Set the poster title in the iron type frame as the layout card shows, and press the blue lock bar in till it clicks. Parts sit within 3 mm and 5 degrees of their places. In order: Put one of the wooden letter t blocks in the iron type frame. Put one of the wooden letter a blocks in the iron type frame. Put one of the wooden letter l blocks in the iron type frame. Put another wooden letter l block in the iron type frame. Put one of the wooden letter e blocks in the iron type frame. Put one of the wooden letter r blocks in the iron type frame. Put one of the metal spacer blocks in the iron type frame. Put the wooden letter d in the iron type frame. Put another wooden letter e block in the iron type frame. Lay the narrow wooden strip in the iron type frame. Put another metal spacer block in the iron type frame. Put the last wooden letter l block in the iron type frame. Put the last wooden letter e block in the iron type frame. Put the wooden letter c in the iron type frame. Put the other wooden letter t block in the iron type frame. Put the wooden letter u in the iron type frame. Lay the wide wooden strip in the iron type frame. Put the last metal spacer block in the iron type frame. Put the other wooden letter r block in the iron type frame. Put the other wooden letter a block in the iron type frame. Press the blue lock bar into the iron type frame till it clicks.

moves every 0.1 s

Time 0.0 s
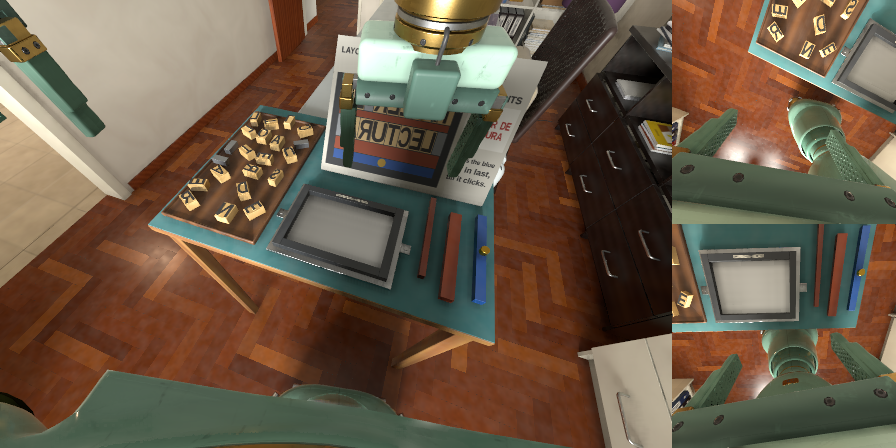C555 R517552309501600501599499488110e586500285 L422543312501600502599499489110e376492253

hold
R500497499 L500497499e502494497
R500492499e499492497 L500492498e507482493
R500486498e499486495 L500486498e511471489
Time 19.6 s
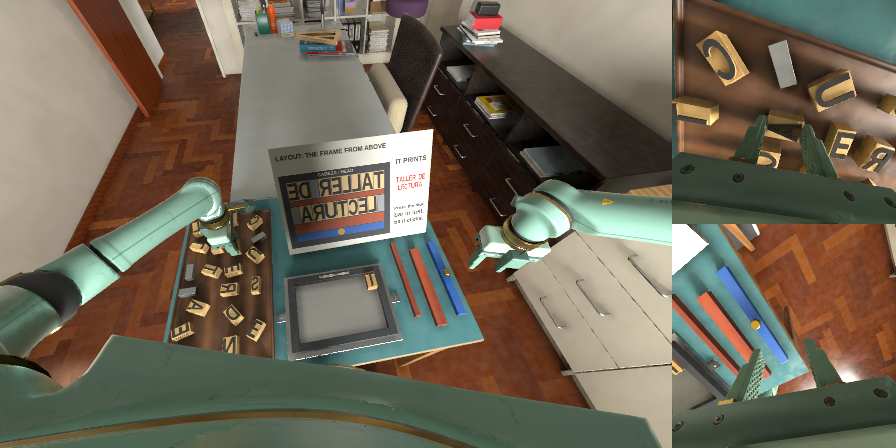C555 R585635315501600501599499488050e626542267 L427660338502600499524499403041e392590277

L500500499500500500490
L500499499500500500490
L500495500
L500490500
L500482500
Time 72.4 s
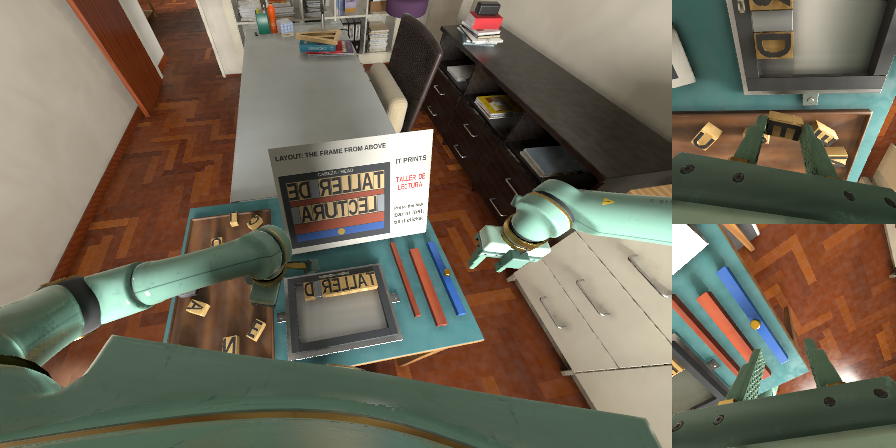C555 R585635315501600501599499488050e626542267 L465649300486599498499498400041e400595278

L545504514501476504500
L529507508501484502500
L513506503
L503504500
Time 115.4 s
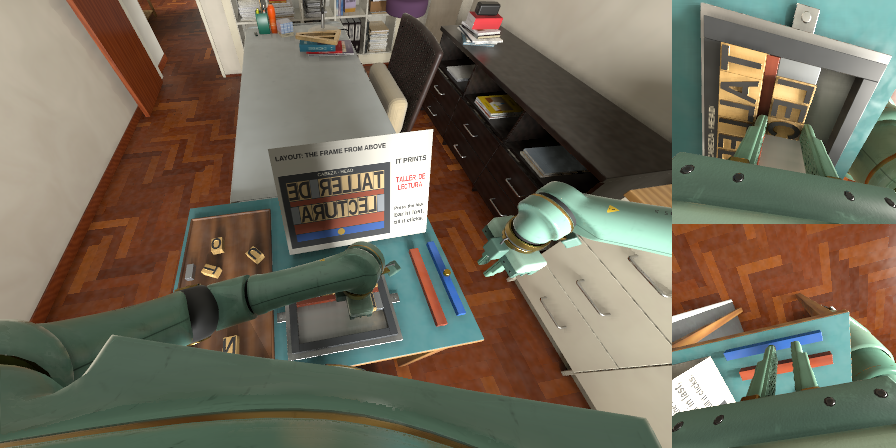C555 R587634313502600499517499402019e627547263 L511658296501600499519499402041e440607279

L500500500500500500506
hold
hold
L500497500
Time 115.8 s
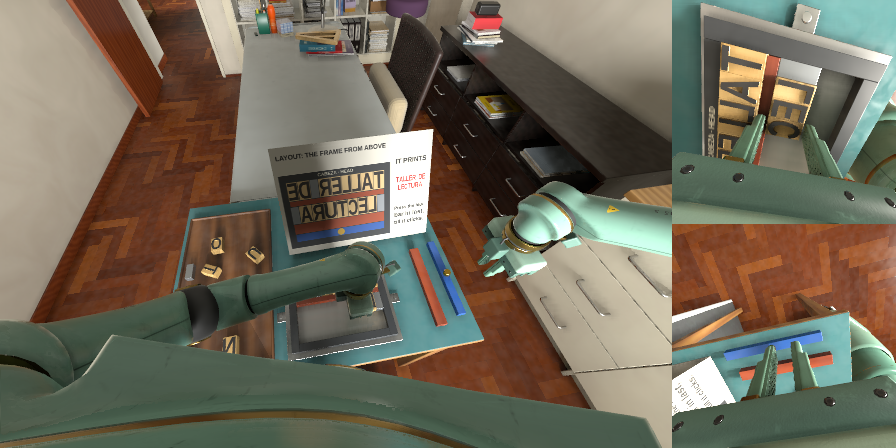C555 R586634313502600499517499402019e627547263 L511659296501600499519498402047e440607279

L499493500
L496488501500502500500
L491483502500506500500
L477483505500514500500
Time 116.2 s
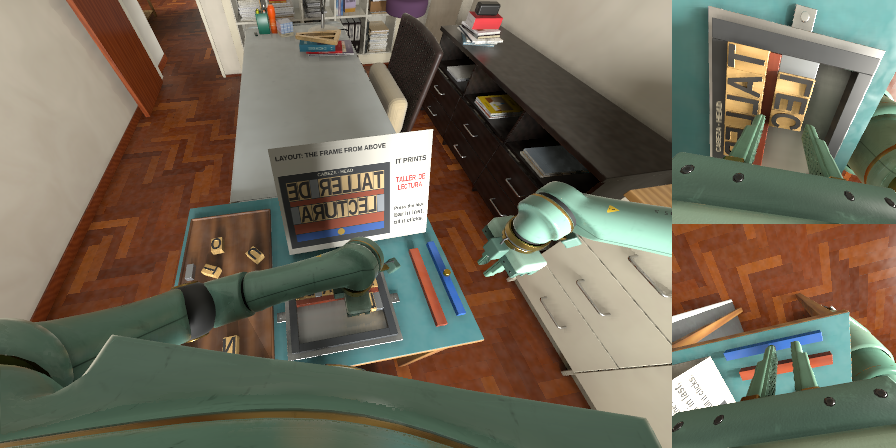C555 R586634313502600499517499402019e627547263 L509654297501600499515499401047e438606280

L459488509500524500500
L443494514500534500500
L432497517500541500500e437484501
L427499518500544501506e435479495
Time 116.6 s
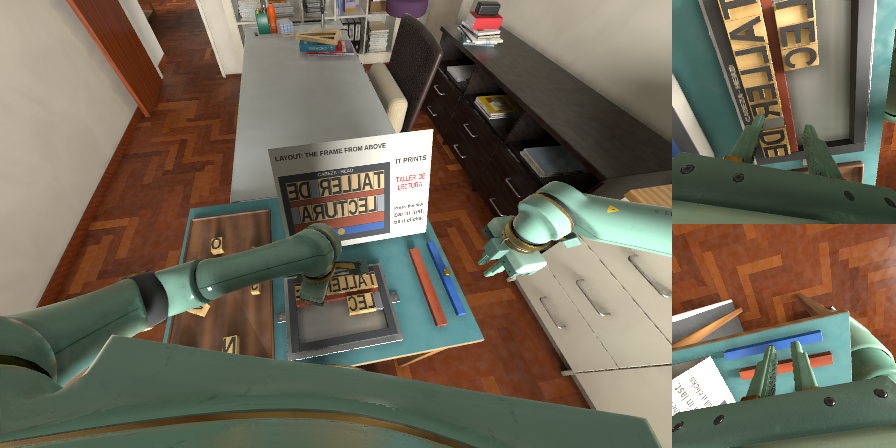C555 R587634313502600499517499402019e627547263 L486650302501600499470499405047e417601282

L426500517500544501500e436474490
L425501517500544500500e439470487
L426502516499544500500e445468484
L427501517500545501500
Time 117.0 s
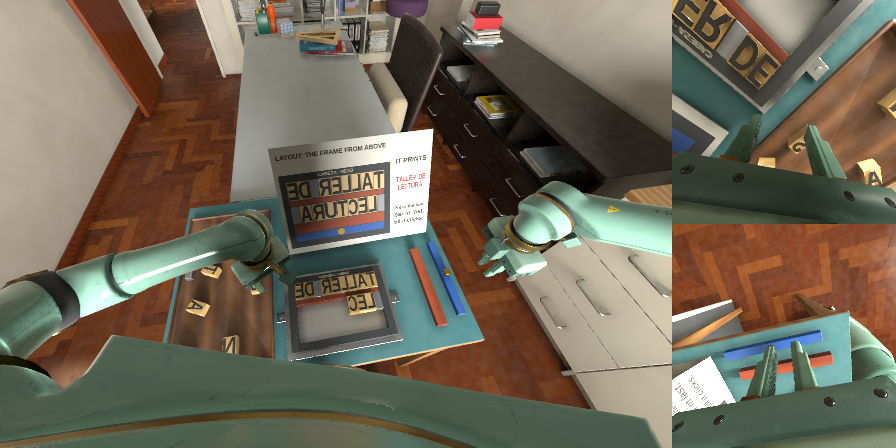C555 R587634312502600499517499402019e628547263 L454651309500600498420499441053e392589277

L427500517500545501500
L428500517500543500500
L431499516500542500500
L443500514500536500500
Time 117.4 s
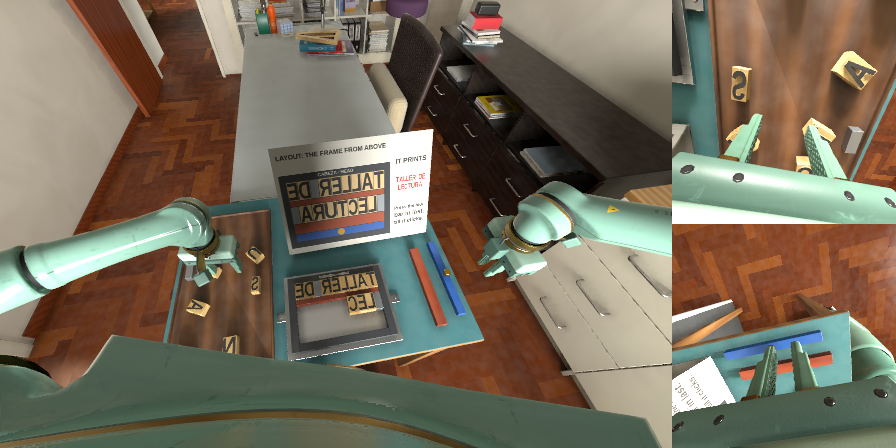C555 R587634313502600499517499402019e627547263 L424651317499600499400499499053e376574270

L460501510500525500500
L477502506500515500500
L490502502
L498502500
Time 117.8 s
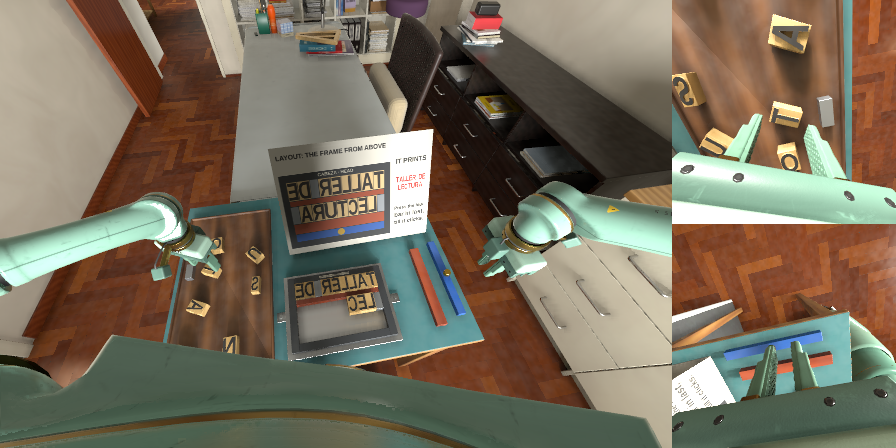C555 R587634313502600499517499402019e627547263 L412652321499600499403499524053e372569268

hold
hold
hold
L500503499
L499507499500501500500
